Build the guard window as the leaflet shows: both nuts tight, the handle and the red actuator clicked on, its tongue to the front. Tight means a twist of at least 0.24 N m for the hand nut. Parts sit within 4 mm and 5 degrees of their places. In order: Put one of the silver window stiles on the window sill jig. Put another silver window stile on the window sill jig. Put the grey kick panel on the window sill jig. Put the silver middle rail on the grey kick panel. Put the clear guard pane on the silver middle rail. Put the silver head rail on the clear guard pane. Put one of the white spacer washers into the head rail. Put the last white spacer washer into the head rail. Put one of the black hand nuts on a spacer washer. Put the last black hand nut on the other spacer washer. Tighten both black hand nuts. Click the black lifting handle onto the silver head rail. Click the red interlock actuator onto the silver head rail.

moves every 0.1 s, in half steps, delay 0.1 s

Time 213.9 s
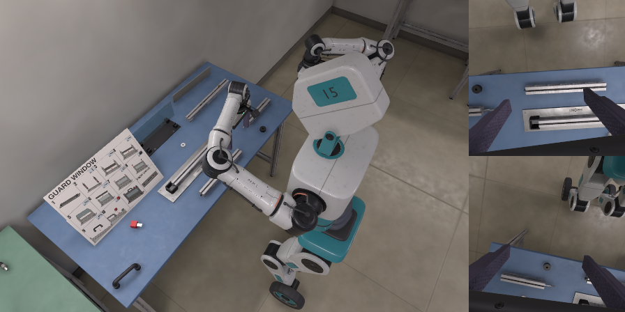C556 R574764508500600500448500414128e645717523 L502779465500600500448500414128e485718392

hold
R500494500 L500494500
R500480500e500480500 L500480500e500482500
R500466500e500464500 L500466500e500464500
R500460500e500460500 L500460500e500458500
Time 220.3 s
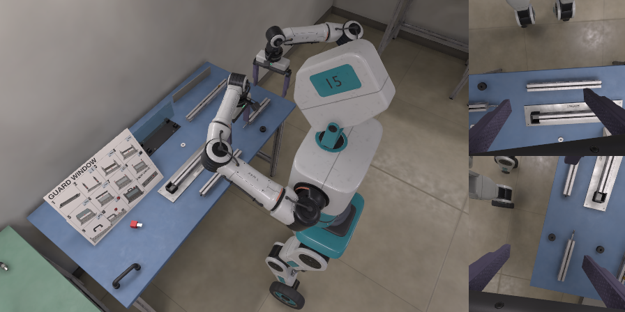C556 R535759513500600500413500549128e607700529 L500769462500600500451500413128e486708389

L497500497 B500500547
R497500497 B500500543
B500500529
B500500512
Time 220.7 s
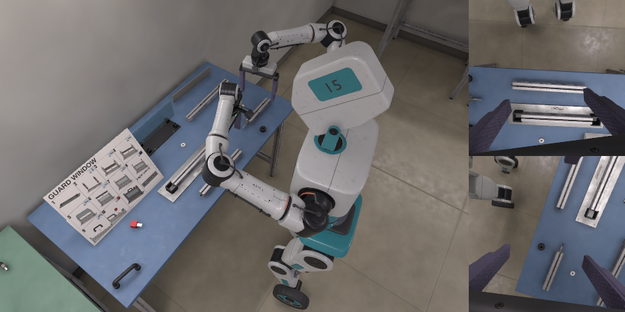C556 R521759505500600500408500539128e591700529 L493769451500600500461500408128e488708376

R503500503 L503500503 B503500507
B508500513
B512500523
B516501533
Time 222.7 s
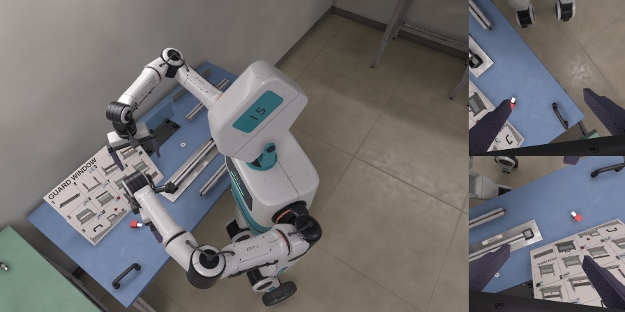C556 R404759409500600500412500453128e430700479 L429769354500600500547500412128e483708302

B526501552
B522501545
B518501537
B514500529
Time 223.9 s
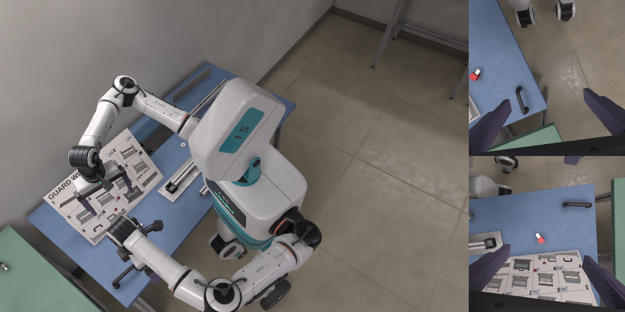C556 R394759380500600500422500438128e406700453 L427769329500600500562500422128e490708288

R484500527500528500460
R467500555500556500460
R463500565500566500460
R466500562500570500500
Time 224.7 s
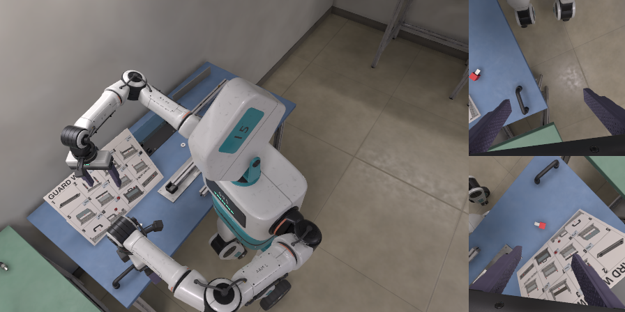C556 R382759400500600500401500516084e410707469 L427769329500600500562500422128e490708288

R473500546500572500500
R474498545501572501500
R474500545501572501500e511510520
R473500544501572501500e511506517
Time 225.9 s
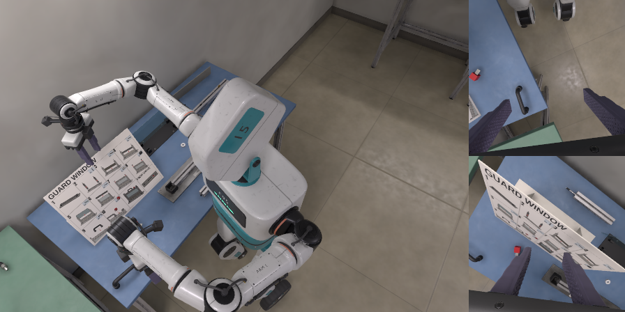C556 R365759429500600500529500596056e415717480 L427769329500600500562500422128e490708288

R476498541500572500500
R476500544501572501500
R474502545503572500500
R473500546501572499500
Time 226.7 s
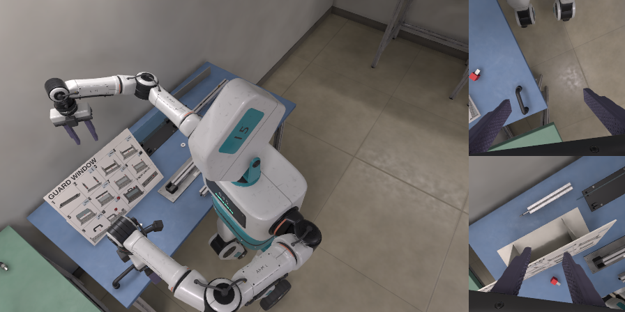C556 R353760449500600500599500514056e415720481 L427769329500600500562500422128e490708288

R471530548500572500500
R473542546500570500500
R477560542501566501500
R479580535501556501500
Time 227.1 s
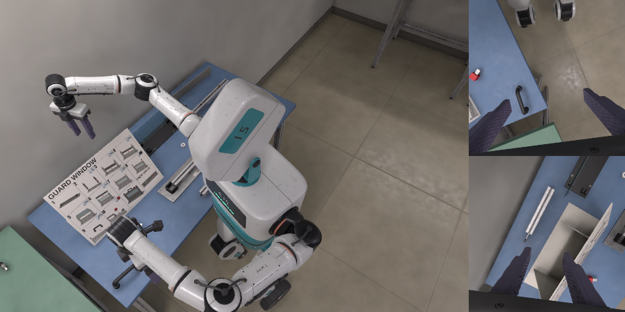C556 R347768460500600499592500460056e415723481 L427769329500600500562500422128e490708288

R481600530500532500500
R486614523500510500500
R489618520
R489620520
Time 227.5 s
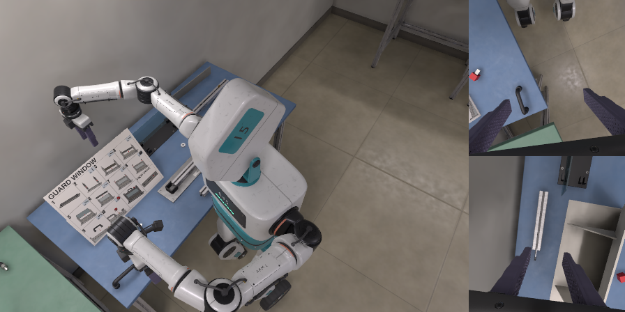C556 R343791466501600500581499441056e416729483 L427769329500600500562500422128e490708288

R487620518
R487618518e485520484 Le500498500
R489608517
R490598515
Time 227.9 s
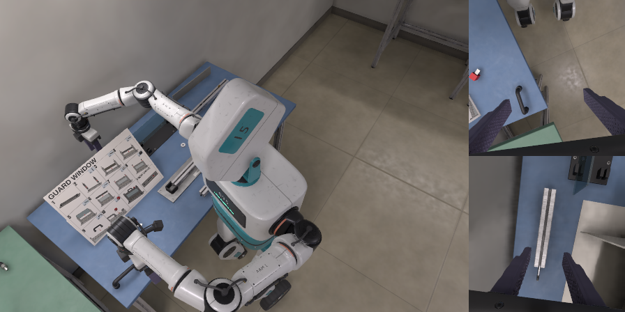C556 R341817470501600500581499441056e412732478 L427769329500600500562500422128e490708288

R493554507
R497514500
R499500499500500503500
hold
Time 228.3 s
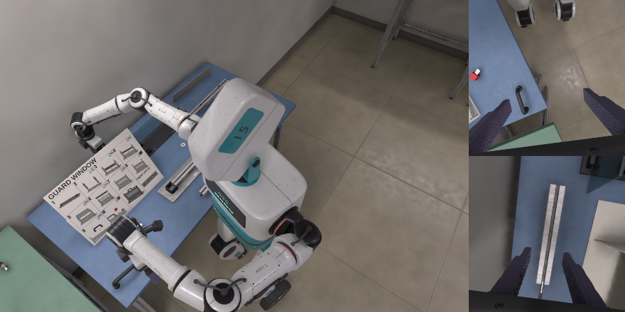C556 R340827472500600500581500442056e410734476 L428769329500600500562500422128e490708288

R500500500
hold
R500504500
R501528499
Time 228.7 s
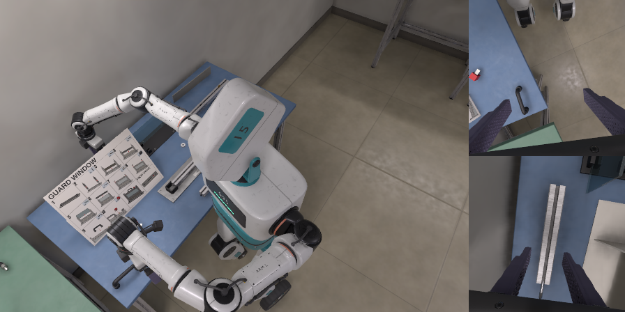C556 R340827472500600500581500441056e410734476 L427769329500600500562500422128e490708288

R503554500
R501562501
R500554500
R500532500500500500500
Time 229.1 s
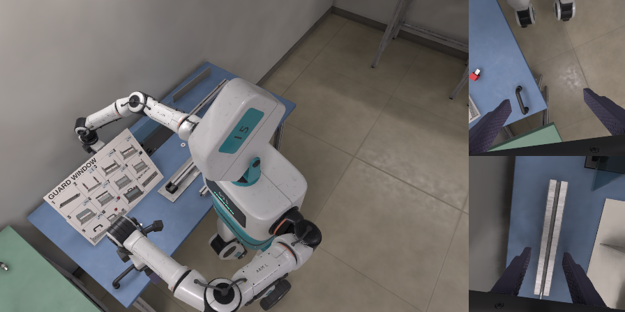C556 R340838472500600500581500442056e407738472 L427769329500600500562500422128e490708288

hold
hold
hold
R500500500500500500460
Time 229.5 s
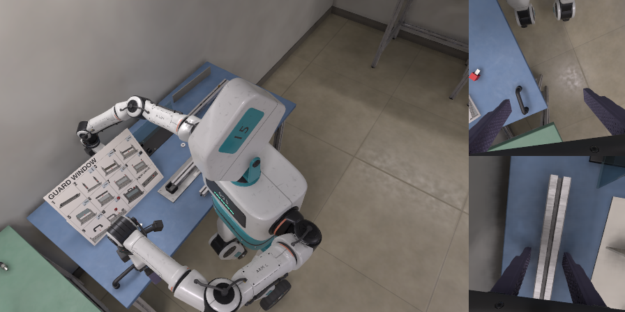C556 R340841472500600500581500442056e407739471 L427769329500600500562500422128e490708288

R500500500500500500460
R500500500500500500460
hold
R500500500500500500460
R500500500500500500470
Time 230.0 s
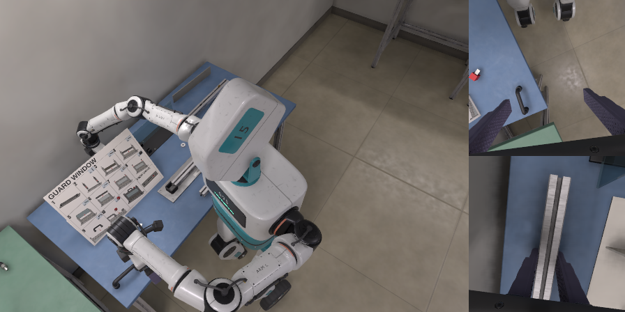C556 R340841472500600500581500442030e407739471 L427769329500600500562500422128e490708288

R500494500 L504500496500498500500
R500464500 L528496475500488500500
R500430500 L557492452500476500500
R501398499 L580488433500464500500
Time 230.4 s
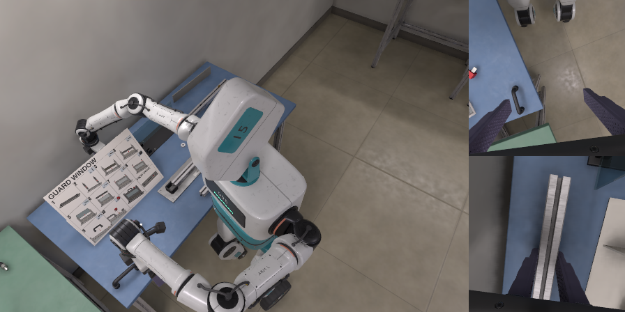C556 R340830472500600500581500442030e409736475 L436768322500600500572500431128e496707282

R501382499 L590486423500454500500
R500378500 L594488421501446499500
R500378500 L595488420501440499500e608492447
R501376499 L595488420500438497500
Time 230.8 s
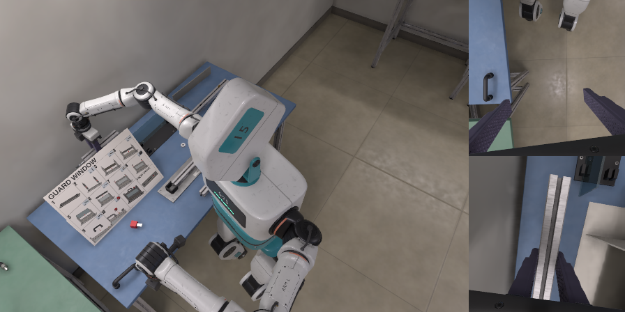C556 R340806472499600500581500442030e414731481 L454766306499600500592501462128e519706268

R501376499 L595486420500436497500
R500378497 L594486419500434497500
R503378492 L594488419500434497500
R516386476 L594488419501438499500e613516492
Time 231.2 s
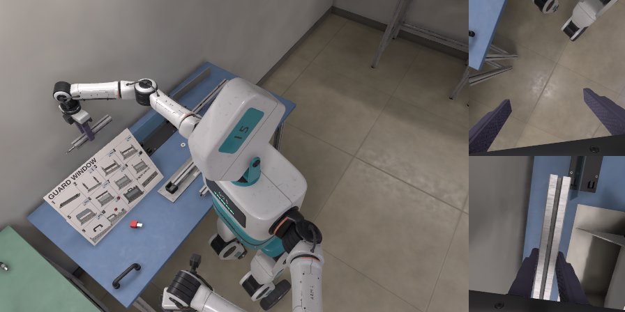C556 R341776471499600499581500441030e414727480 L478763286499600500599501517128e545708261

R529398455e496472493 L595488420501440499500
R546426430497496497500e507484504 L595486420499444499500
R561456409492492494500 L593486420499450499500
R570482397483488491500 L580490430500460497500
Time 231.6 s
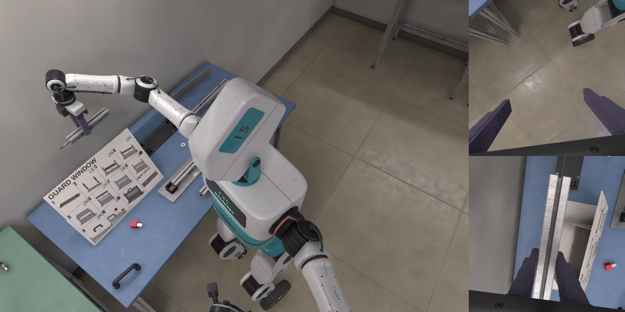C556 R350762457500600497583498444030e415724481 L496760271499600500586501551128e568715262

R573494392475484489500 L561492445500472497500
R574498387469480488500 L534494469
R573498386465478487500 L511498489499496499500
R574498387462476487500
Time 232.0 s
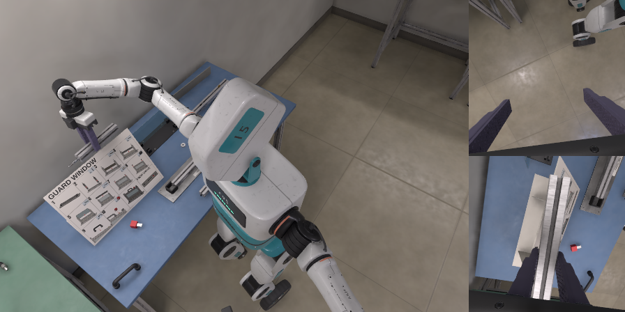C556 R366761433509597477589482458030e417728484 L505759263499600500578500562128e575719264

R576496386459474490500
R576494386456474493500
R576494386455476494500
R576492386453476495500
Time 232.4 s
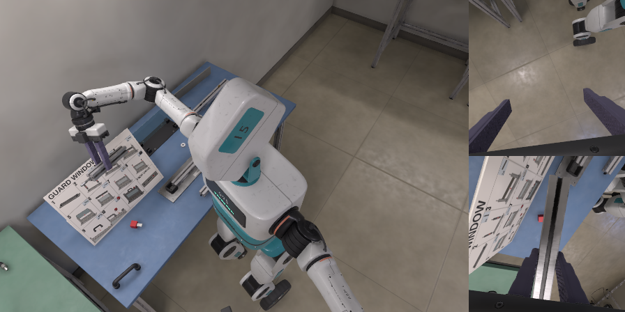C556 R383761408521585452593468484030e421731487 L505759263500600500578500562128e575718264

R573490386451476495500
R574490387448478498500
R573490389448482501500e511516509
R572488390449484502500e504512504
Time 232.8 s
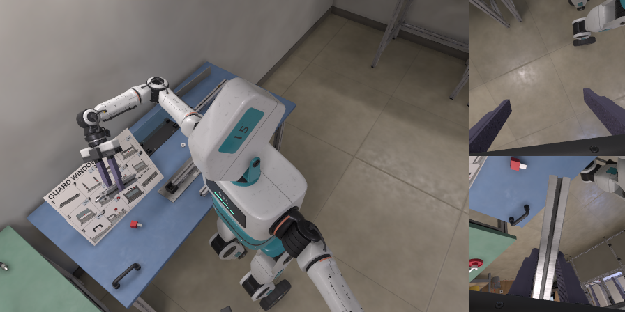C556 R401759381532559426594468515030e423734490 L505759263500600500578500562128e575719264

R572488390450484504500 L500498500
R571498393450488504500
R569510399453490504500
R556526414459494504500e468486470
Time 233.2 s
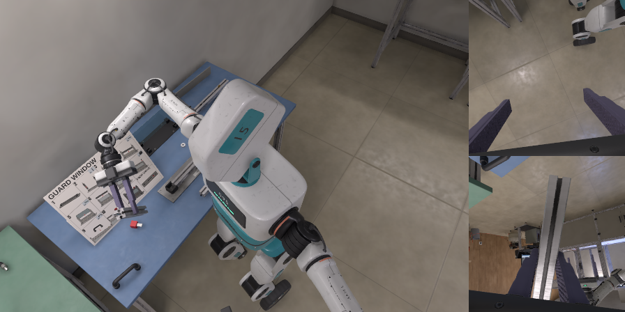C556 R416758360538534414592479533030e420734487 L505759263500600500578500562128e575719264

R544542431465496504500e462486462 Le501494501
R537554441469498505500
R530564448472500505500
R527574454473500504500
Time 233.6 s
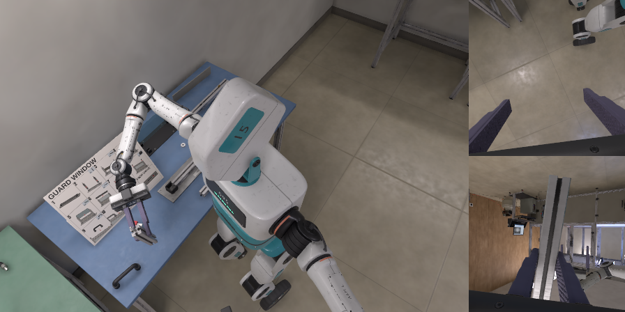C556 R425769346541513409591491540030e410733477 L505759263500600500578500562128e575718264

R524576459476502504500
R523572463482502504500
R516550476489502503500
R507522490
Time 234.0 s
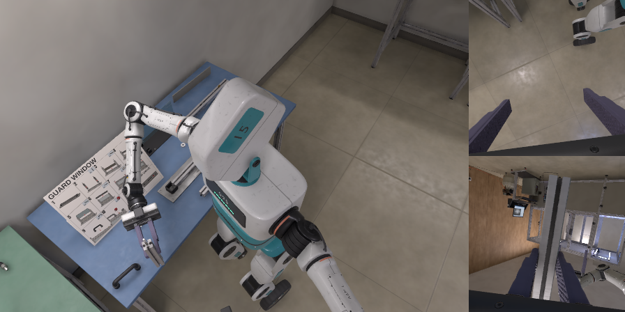C556 R430782339540500408592500540030e404745465 L504759263500600500578500562128e575718264

R501506499
R500500500500500500500
hold
hold
B500500506
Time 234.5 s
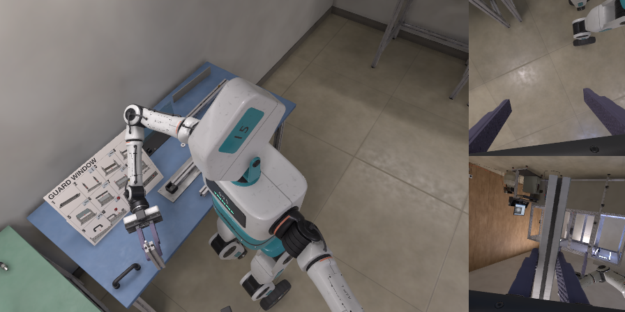C556 R430783339540500408592500540030e404745465 L505759263500600500578500562128e575718264

B500500521
R501500499 L503500500 B500500539
B500500552
L503500500500500500500 B500500558
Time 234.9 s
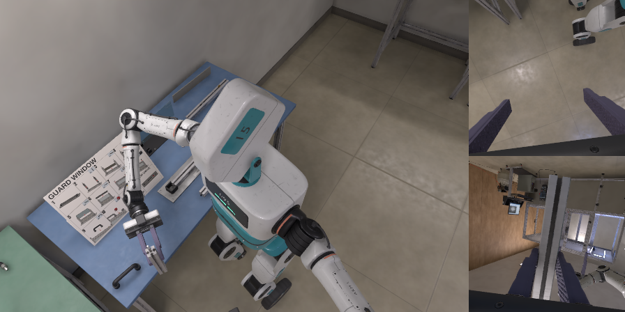C556 R436783329549500413587500549030e397745452 L518759263500600500571500570128e588718271

B500500557
L500500500 B500500548
B500500534
B500500516
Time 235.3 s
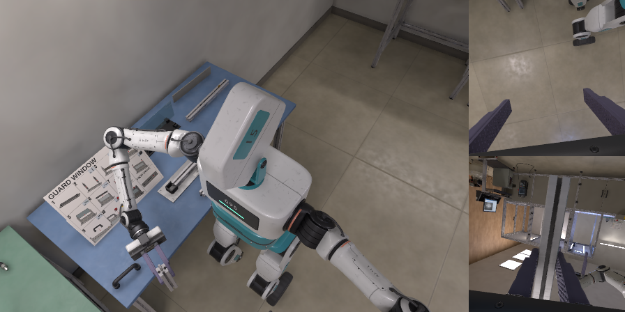C556 R445783318561500421579500561030e389745433 L536759264500600500561500579128e606718282

L497500500 B495500503
B486500498
R500498503 L500498503 B474500499
B463500500
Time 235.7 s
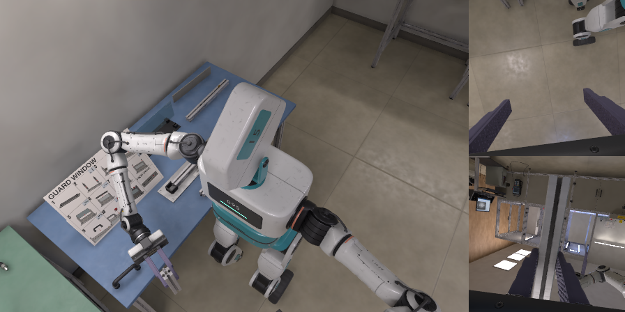C556 R450783322562500422578500562030e392745438 L541759268500600500560500580128e609718287

B454500500
B447500500
B442500500
B438500500
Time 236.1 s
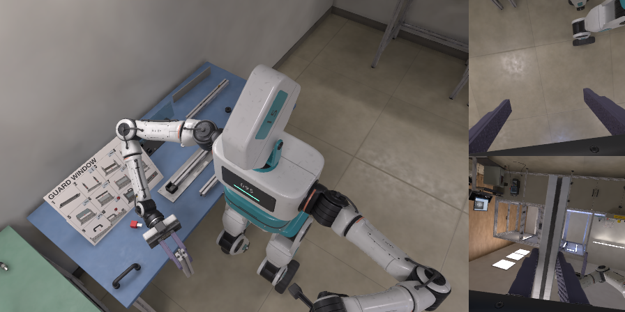C556 R463783340562500422578500562030e406745456 L555759287500600500560500580128e623718306

B437500500
B438500500
B441500500
B445500500
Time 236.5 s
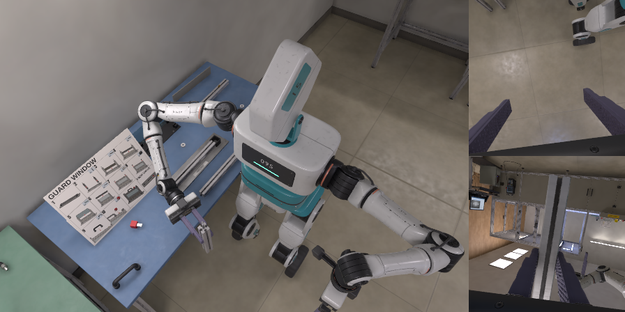C556 R480783363562500422578500562030e423745479 L572759310500600500560500580128e640718328

B452500500
B461500500
R499500499 B472500500
B483500500
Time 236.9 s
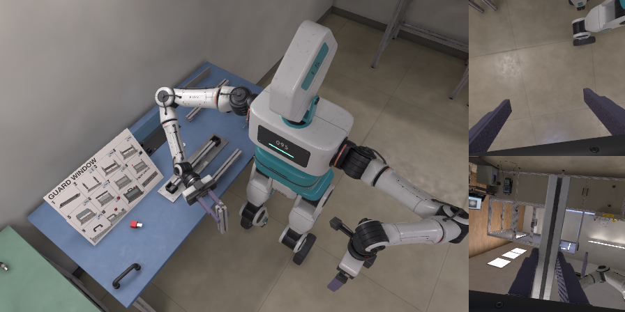C556 R490783377562500421579500562030e434745493 L582759323500600500560500580128e650718343

B493500500
hold
hold
hold
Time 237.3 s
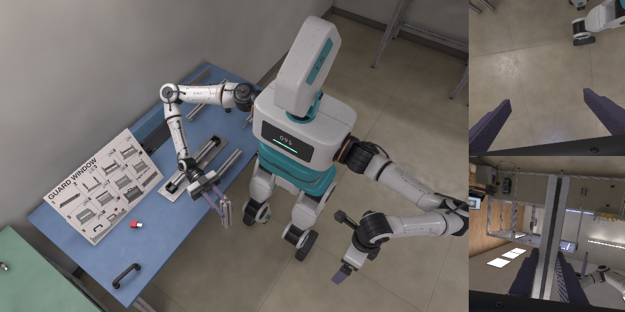C556 R492783379562500422578500562030e435745495 L583759325500600500560500580128e651718344

hold
hold
B500500496
B500500489
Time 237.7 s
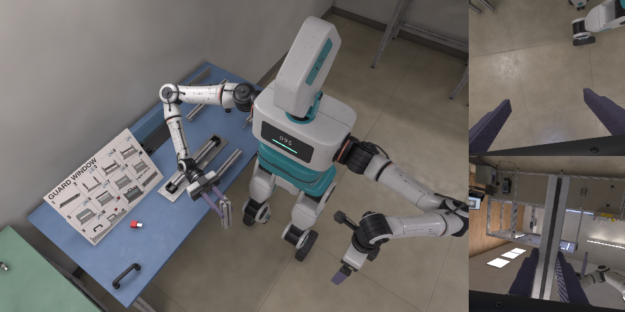C556 R492783379562500421579500562030e435745495 L583759325500600500560500580128e651718344

B500500481
B501500474
B501500467
R499500501 L497500500 B501500459
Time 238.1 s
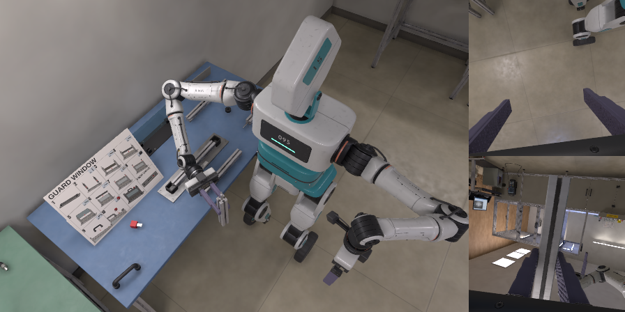C556 R487783384557500418582500557030e438745505 L575759324500600500565500576128e642718337

B500500453
B500500447
L500500500 B501500442
B502500436
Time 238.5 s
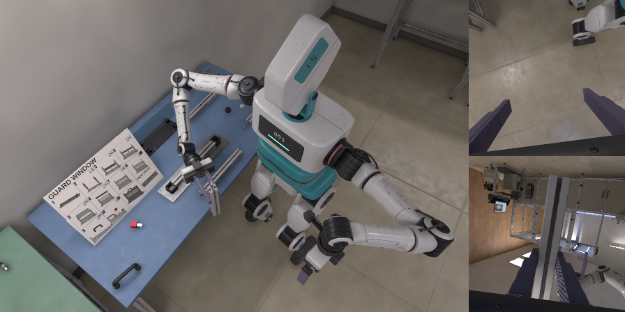C556 R477783397543500410590500543030e449745525 L555759324500600500576500565128e622718326

B501500432
B501500428
B501500425
B501500422
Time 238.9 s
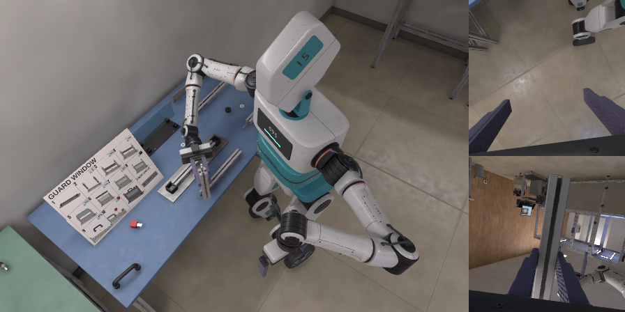C556 R466783419520500402598500520030e468745548 L523759330500600500590500545128e592718316

B501500421
L499500501 B502500420
B502500419
R499500501 B501500420
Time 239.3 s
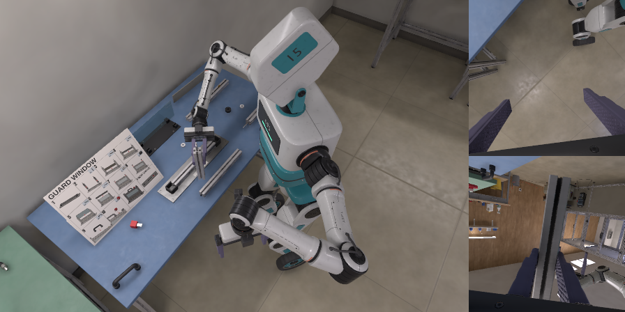C556 R461783441498500400600500498030e494745569 L497759342500600500597500524128e557718313

B501500421
B501500423
B502500426
B502500429
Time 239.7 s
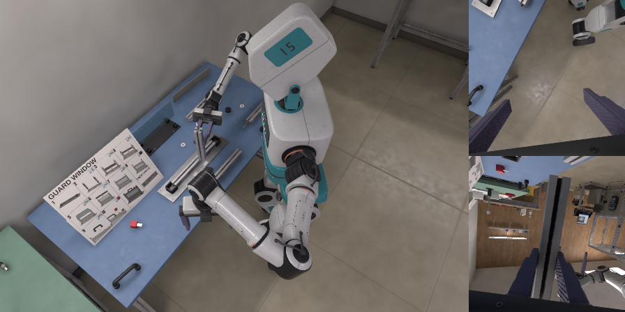C556 R461783467474500404596500474030e524745582 L472759361500600500600500500128e524718318

B501499433
R501498499 L501498499 B501499438
R501498499 B501500443
B501500449
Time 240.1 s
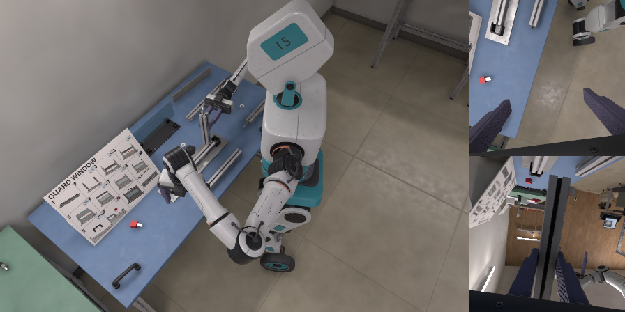C556 R467783489453500412588500453030e550745588 L454759384500600500597500477128e498718329

B500500455
B500500461
L501500499 B501500468
B501500476
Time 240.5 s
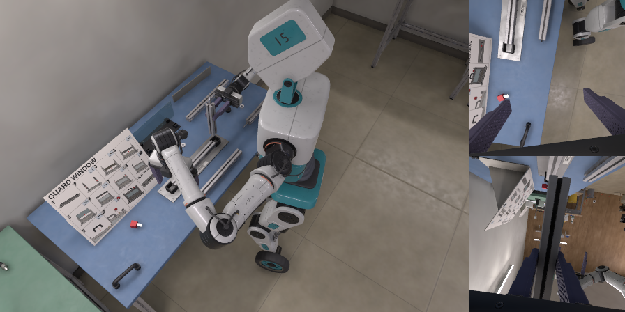C556 R472783500443500418582500443030e567745588 L447759397500600500594500466128e483718338

R499500499 B500500484
R499498496 L501500499 B500500491
R500498497
hold
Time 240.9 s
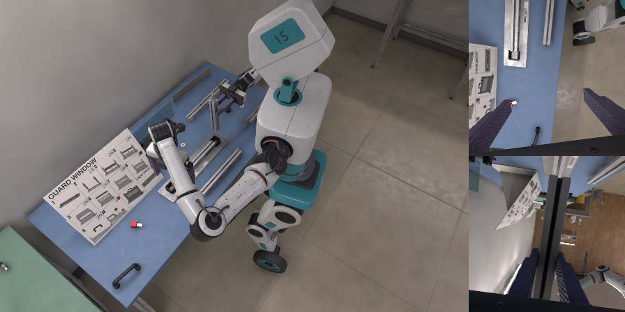C556 R474783503440500420580500440030e571745588 L445759402500600500593500462128e480718340

hold
hold
R496528493500498500500
R492558489
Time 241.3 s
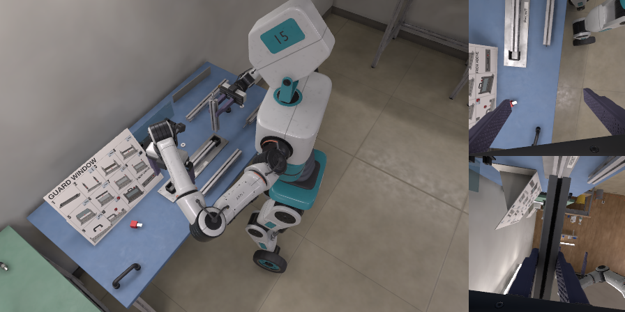C556 R474784503440500420580500440030e570746588 L445759401500600500593500462128e480718340

R490568490500498500500
R493562493500498500500
R497538494500498500500
hold
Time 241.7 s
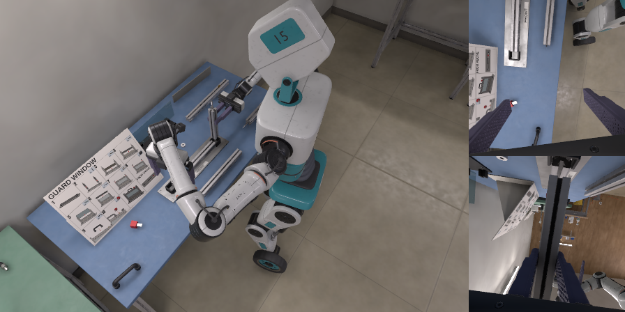C556 R472798501442499419581500442030e564754585 L445759401500600500593500462128e480718340

hold
hold
R501504501
R501510504
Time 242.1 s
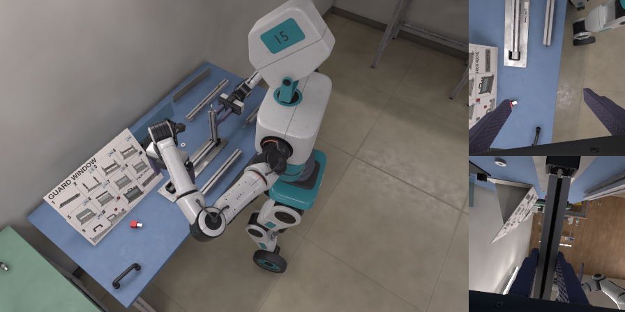C556 R472799501442500419581500442030e564754585 L445759401500600500593500462128e480718340

R501514501
R500516500
R500520500
R500524500
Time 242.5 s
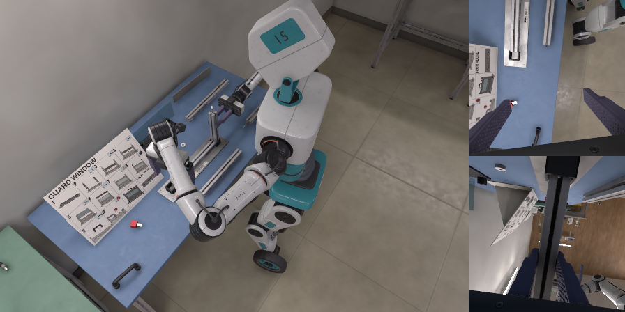C556 R472802501442500419581500442030e563756585 L445759401500600500593500462128e480718340

R500526500
R500524500
R500520500
R500512500
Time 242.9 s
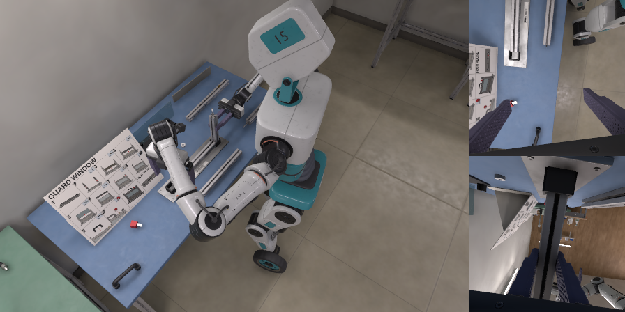C556 R472807501442499419581500442030e561759583 L445759401500600500593500462128e480718340

hold
hold
R500500500
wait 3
R500500500500500500526
hold
hold
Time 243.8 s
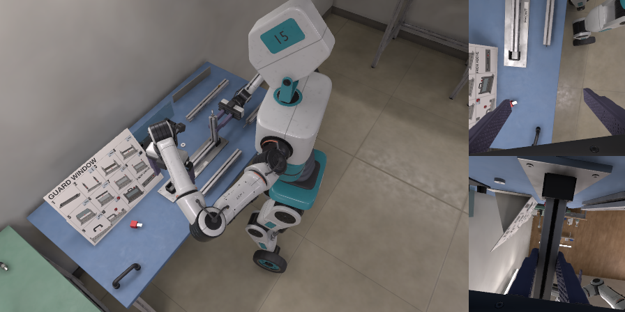C556 R472808501442500419581500442030e561759583 L445759401500600500593500462128e480718340

hold
hold
hold
R508498511
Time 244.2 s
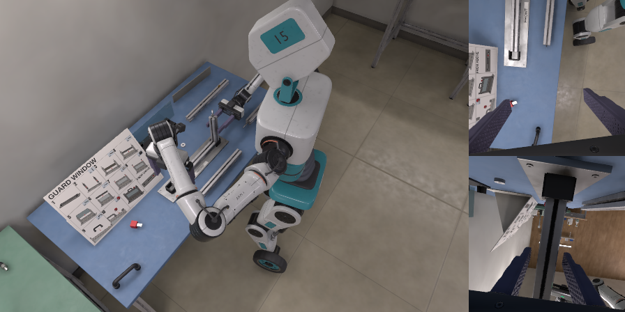C556 R472808501442500419581500442056e561759583 L445759401500600500593500462128e480718340

R528492540503500500500
R542474557514500503500
R538438550535498507500
R525414534551494512500
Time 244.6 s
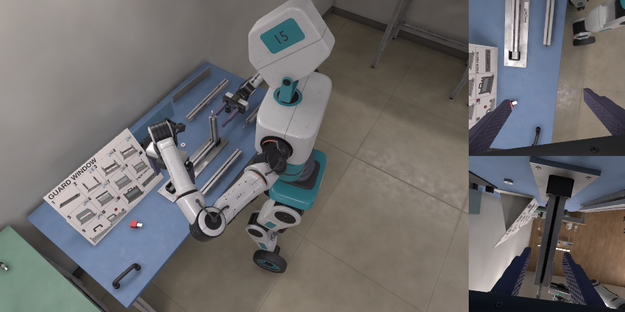C556 R479801511442509419581510442056e573748587 L445759402500600500593500462128e480718340

R514414517555490513500
R506424506551488512500
R501428504549486510500
R503430503551484512500
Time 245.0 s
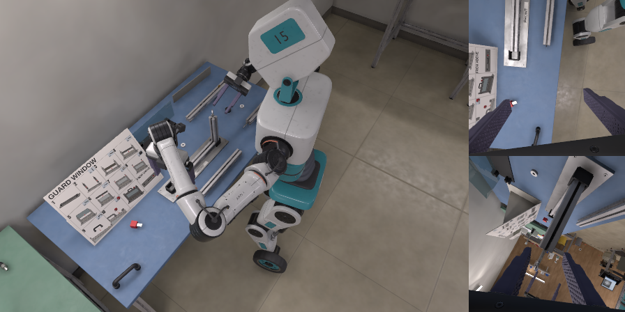C556 R481781514447539425583541463056e584733588 L445759401500600500593500462128e480718340

R501430504552482510500
R506426511558476507500
R511424523564470508500e477438497
R522432543564464508500e479436493
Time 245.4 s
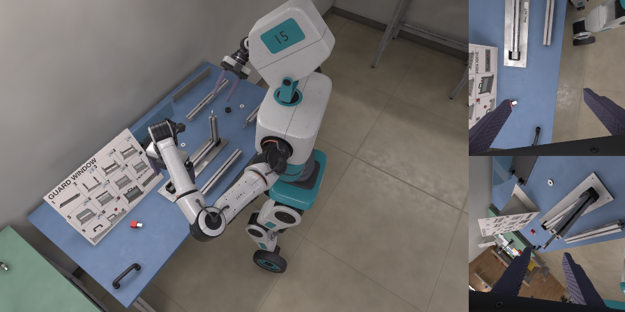C556 R483767516455564438583555496056e583722587 L445759401500600500593500462128e480718340

R534442560562460503500e483444491
R546462575558456499500
R553482588557452495500
R556496597555450491500
